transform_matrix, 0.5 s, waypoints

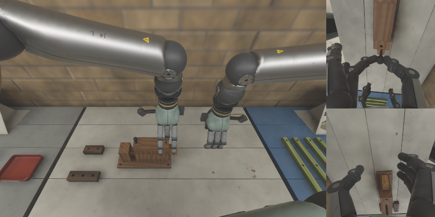R 401 -255 203, 0 0 -100, -98 17 0, 72, tips 0 -46 145, 23 44 146, 0 44 147, -23 44 147. L 424 -81 241, -4 1 -100, 98 -17 -4, 9, tips 0 13 144, 23 -84 143, 0 -13 146, -23 -77 145. Base. Camera 134 -16 684, 68 -12 -73, -17 -99 0
right matrix: -0.174 -0.985 0.000 0.401 -0.985 0.174 -0.002 -0.255 0.002 -0.001 -1.000 0.203; gripper: 0.072; thumb: 0.000 -0.046 0.145; index: 0.023 0.044 0.146; middle: 0.000 0.044 0.147; ring: -0.023 0.044 0.147
left matrix: 0.172 0.984 -0.043 0.424 0.985 -0.171 0.009 -0.081 0.001 -0.044 -0.999 0.241; gripper: 0.009; thumb: 0.000 0.013 0.144; index: 0.023 -0.084 0.143; middle: 0.000 -0.013 0.146; ring: -0.023 -0.077 0.145
base: 0.000 0.000 0.000

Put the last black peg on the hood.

right matrix: -0.174 -0.985 0.000 0.402 -0.985 0.174 -0.002 -0.254 0.002 -0.001 -1.000 0.203; thumb: 0.000 -0.047 0.145; middle: 0.000 0.045 0.147
left matrix: 0.173 0.983 -0.058 0.424 0.985 -0.172 0.021 -0.079 0.010 -0.061 -0.998 0.226; gripper: 0.000; thumb: 0.000 -0.009 0.132; middle: 0.000 0.021 0.126
